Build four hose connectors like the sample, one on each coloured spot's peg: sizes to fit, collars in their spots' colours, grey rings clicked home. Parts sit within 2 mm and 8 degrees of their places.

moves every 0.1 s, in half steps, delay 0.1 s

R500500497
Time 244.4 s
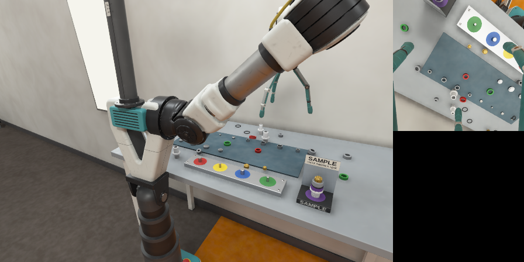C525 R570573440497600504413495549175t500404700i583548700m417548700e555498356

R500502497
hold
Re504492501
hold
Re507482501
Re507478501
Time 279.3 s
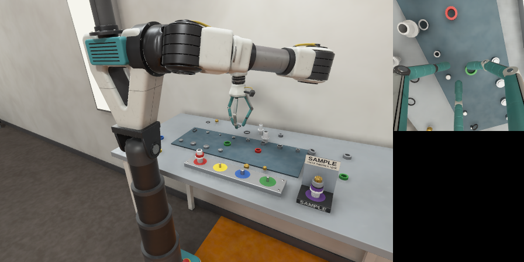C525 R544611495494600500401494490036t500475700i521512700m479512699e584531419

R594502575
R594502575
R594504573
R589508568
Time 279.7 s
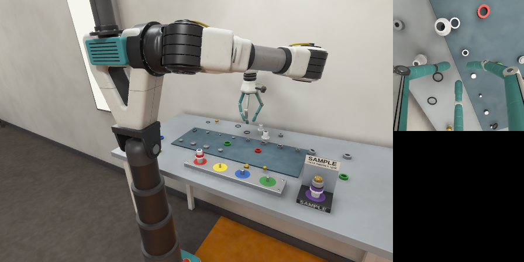C525 R560611507494600500401494490036t500475700i521512700m479512699e582531426

R580514560
R567524548
R551532536
R535530521
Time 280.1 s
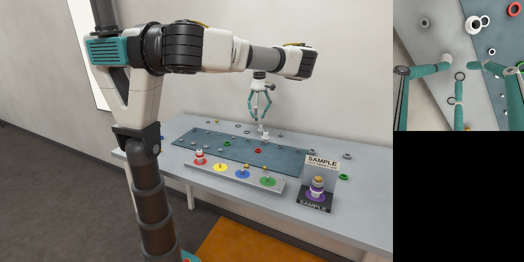C525 R573613518494600500401494490036t500475700i521512700m479512699e579531434

R522524512
R513514504
hold
hold
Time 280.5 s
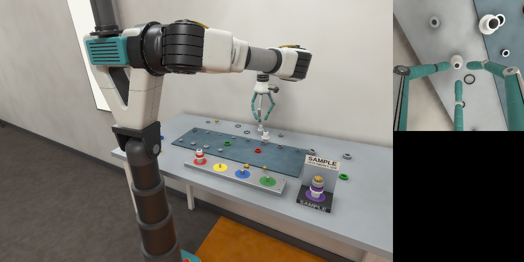C525 R578617521494600501401495490036t500475700i521512700m479512699e577533437

hold
hold
R501506499t500501500i499499500m500499500
R501510499t500506498i492495497m507496498
R501520499t500502500i498499500m501499500
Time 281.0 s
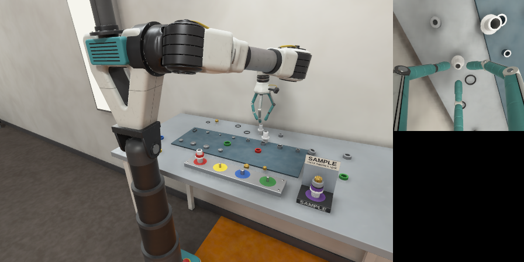C525 R578617522495600501401495490036t500476700i520512700m479512699e577533437

R501528499t500504499i496498499m504498499
R501538499t500509498i489494497m511494497
R501546499t500500501i502501501m499501501
R501544496
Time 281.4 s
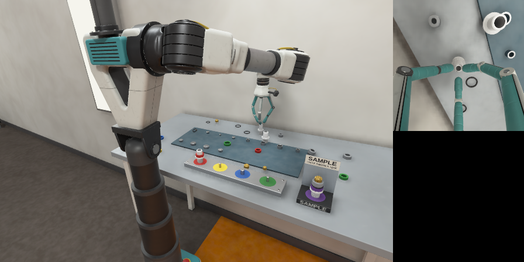C525 R578622522495600501401495490014t500485697i510506697m488507697e576534438

R501538496t500494502
R501526496
R500518497
R500510497
